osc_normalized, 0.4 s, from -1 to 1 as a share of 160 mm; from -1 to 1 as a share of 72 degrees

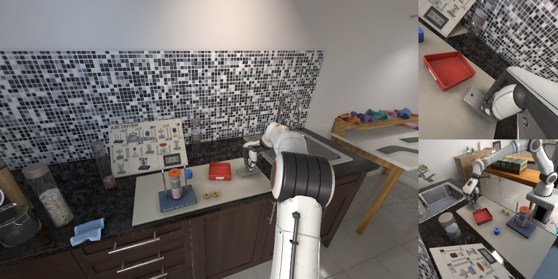R 741 -258 45, 0 0 -100, 99 11 0, 0, tips 22 53 176, 23 81 178, 9 64 89, -14 61 80, -31 60 72. Camera 31 134 618, 86 -20 -46, -23 -97 0

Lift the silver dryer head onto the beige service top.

[-0.002, 0.012, 0.000, 0.000, 0.000, 0.000, 1.00, 0.000, 0.000, 0.000, 0.000, 0.000, 0.000, 0.000, 0.000, 0.000, 0.000, 0.000, 0.000, 0.000, 0.000, 0.000]
